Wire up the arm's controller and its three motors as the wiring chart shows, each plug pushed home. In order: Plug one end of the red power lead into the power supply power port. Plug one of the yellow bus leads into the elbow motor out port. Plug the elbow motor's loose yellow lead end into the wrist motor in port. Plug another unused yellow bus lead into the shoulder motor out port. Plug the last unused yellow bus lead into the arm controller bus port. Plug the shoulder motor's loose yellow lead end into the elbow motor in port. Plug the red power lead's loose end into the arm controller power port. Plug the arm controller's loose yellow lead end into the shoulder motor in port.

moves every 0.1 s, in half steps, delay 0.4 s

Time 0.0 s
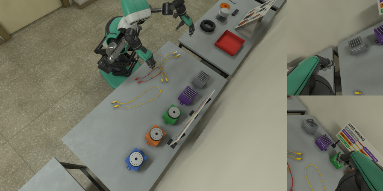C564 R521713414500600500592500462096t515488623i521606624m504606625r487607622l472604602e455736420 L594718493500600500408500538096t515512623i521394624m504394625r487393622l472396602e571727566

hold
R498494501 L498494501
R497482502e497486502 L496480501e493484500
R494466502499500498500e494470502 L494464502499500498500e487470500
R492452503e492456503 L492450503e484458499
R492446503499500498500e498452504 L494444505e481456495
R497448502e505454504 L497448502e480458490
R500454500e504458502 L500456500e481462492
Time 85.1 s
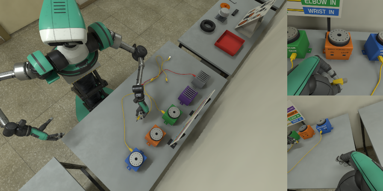C564 R389753314551557565561529426096t515488623i521606624m504606625r487607622l472604602e296711366 L515778340462580454410479538000t516464624i516442626m506456565r491459557l479459552e513745458

L501506489508472527500
L503506488508472527500e495500471
L502506486508472527500e495500471
L502508486506472528500e495502474
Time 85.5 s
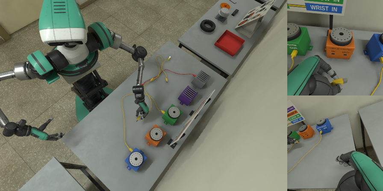C564 R389753314551557565561529426096t515488623i521606624m504606625r487607622l472604602e296711366 L515778340460579453409472531001t516464624i516442626m506455564r490458557l478458551e512745456

L502508486504472528500
L503508488501472527500
L502510486501472527500
L503510485499472528500
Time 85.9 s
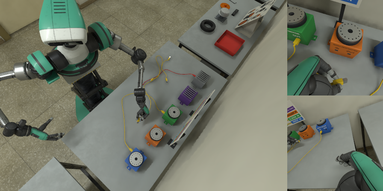C564 R389753314551557565561529426096t515488623i521606624m504606625r487607622l472604602e296711366 L515779337455574449411456514001t516464624i516442626m506455564r490458557l478458551e511746450

L503510485498474530500
L505510486496472528500
L505512486495472526500
L507512487494472528500
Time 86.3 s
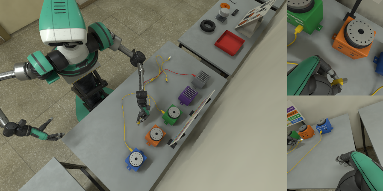C564 R389753314551557565561529426096t515488623i521606624m504606625r487607622l472604602e296711366 L516781334452564440422437495001t516464624i516442626m506455564r490458557l478458551e510748446

L506512488494472528500
L504512489491472527500
L505512491489472526500
L508512491488472524500
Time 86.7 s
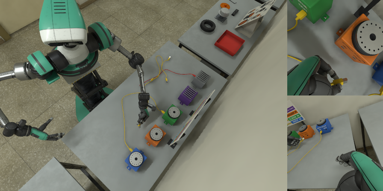C564 R389753314551557565561529426096t515488623i521606624m504606625r487607622l472604602e296711366 L517782330453554430436424484001t516464624i516441626m506455564r490458557l478458551e507750443

L507510492487472525500
L507510492485472524500
L508510494484472525500
L508510494483472523500
